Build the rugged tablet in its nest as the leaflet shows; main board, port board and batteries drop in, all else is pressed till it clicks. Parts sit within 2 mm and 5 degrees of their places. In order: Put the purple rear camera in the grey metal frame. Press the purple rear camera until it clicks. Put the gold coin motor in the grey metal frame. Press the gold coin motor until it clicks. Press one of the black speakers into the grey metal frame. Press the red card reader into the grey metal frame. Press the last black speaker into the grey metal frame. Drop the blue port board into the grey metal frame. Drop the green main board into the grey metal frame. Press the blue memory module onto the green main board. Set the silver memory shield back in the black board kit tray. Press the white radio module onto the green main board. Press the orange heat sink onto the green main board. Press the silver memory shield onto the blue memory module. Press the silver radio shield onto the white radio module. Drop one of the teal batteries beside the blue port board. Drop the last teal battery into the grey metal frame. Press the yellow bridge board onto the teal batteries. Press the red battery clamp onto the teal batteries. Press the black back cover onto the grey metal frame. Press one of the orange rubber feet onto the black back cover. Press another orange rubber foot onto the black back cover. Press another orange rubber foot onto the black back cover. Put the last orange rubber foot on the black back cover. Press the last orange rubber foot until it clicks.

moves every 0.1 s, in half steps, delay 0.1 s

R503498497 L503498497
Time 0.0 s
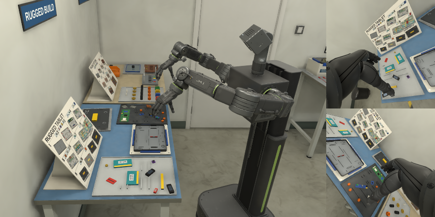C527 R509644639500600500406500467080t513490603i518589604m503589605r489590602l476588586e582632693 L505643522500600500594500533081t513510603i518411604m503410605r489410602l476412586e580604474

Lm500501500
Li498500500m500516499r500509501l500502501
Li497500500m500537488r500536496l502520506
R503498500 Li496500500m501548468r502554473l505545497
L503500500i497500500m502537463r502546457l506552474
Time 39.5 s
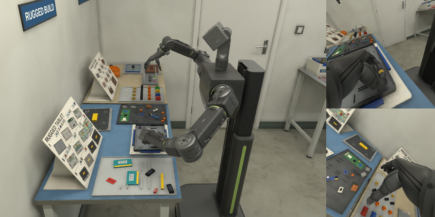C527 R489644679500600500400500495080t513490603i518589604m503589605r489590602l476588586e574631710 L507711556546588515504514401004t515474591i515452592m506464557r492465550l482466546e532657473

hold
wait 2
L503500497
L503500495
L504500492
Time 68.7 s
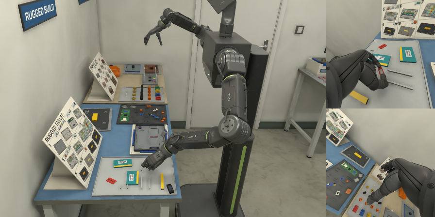C527 R489601679500600500400500495080t513490603i518589604m503589605r489590602l476588586e574588710 L487706509470587539579500561012t514478591i514445593m505463556r492465550l482466546e569631467

L466496631500562500500m500499498
L462498632500562500500l500500499
L461500630500560500500
L463504620501556502500
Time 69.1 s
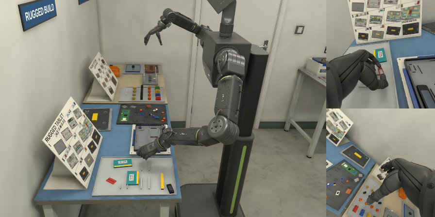C527 R489601679500600500400500495080t513490603i518589604m503589605r489590602l476588586e574588710 L482706530484587547595500533013t514478591i514445592m505462554r492464549l482465544e558634472

L468506605503550500500
L475514579500538500500
L481518552500526500500
L490518529
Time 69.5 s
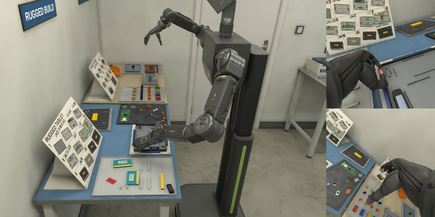C527 R489601679500600500400500495080t513490603i518589604m503589605r489590602l476588586e574588710 L477707546496587550600500508012t514478591i514445592m505462554r492464549l482466544e547635478

L498514513
Lt500498498i501505498
L501502502500502500500m500501501r500500501l501500501
L502500499m500501502
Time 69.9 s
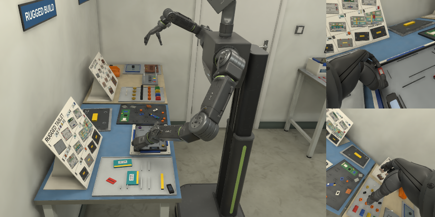C527 R489601679500600500400500495080t513490603i518589604m503589605r489590602l476588586e574588710 L476709548498587550600500504013t514478591i514445592m505462554r492464549l482466544e546636479

Lr500501501
L502500499m500500502r500501501l500501501
hold
hold
L499504496492500506500
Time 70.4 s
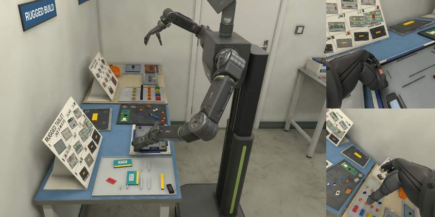C527 R489601679500600500400500495080t513490603i518589604m503589605r489590602l476588586e574588710 L476710548498587550600500503012t514478591i515445592m505463557r492465550l482467546e545635479

L498510494483502511500
L496514495483502511500
L497514497488502507500e498510510
L499512498e495504507
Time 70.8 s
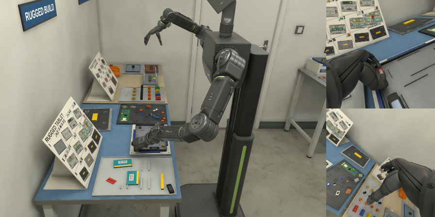C527 R489601679500600500400500495080t513490603i518589604m503589605r489590602l476588586e574588710 L475711547495590544600505502012t514478591i515445592m505463557r492465550l482467546e546637481

L500508500
hold
hold
hold
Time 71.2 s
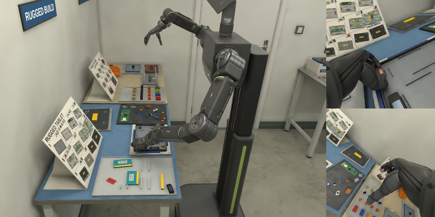C527 R489601679500600500400500495080t513490603i518589604m503589605r489590602l476588586e574588710 L475712547494590542600506502012t514478591i515445592m505463557r492465550l482467546e546637481

L504502502
L505504503
L507504505
L509504508
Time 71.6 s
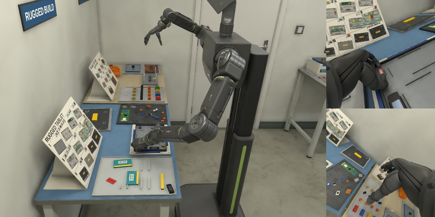C527 R489601679500600500400500495080t513490603i518589604m503589605r489590602l476588586e574588710 L475712548494590542600506502012t514478591i515444592m505463557r492465550l482467546e546638481

L512504508t499497499m500500499l500499500
L511502509i501506498r499499499l500499499
L509500508506500498500
L508502506509500495500i501507498m500500499
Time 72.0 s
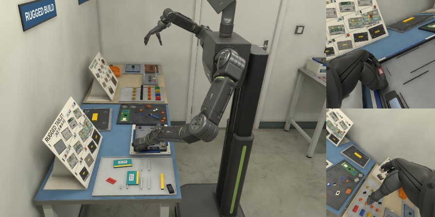C527 R489601679500600500400500495080t513490603i518589604m503589605r489590602l476588586e574588710 L476713549494590542600506502012t513478590i514444592m505463556r492465550l482466545e546638482

L505502503514500491500m500500498r500500499
L503502497514500491500t501498499i501508497l500500499
L502502496
L500504494506500495500
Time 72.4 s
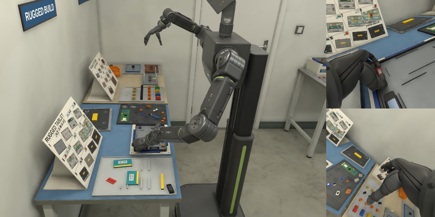C527 R489601679500600500400500495080t513490603i518589604m503589605r489590602l476588586e574589710 L476713549497588548600502502012t513477590i514443592m505463555r491465549l482466544e545637481

hold
Lr500499499
hold
hold
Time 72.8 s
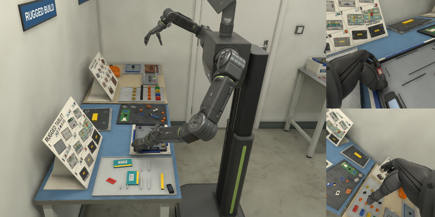C527 R489601679500600500400500495080t513490603i518589604m503589605r489590602l476588586e574588710 L476713549498587550600501502012t514478591i515444592m505463554r492464548l482466544e545637481

L503502497i500505498
L503498500t500499500i500502500
L503496500t500501500i500499500
L503494500t500502500i500498500
L503492500t500503500i500497500
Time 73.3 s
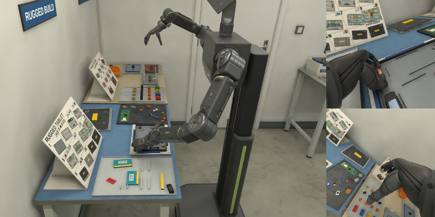C527 R489601679500600500400500495080t513490603i518589604m503589605r489590602l476588586e574588710 L476713549499587549600500502012t513478591i515444592m505463554r492464548l482466544e545637481

L503490500t500503500i500496500m500500501r500501501l500500501
Lm500500504r500501503l500501503
Lt501497500i500504499m500500508r500502507l501502506
L500496497490500501500t501495500i500506499
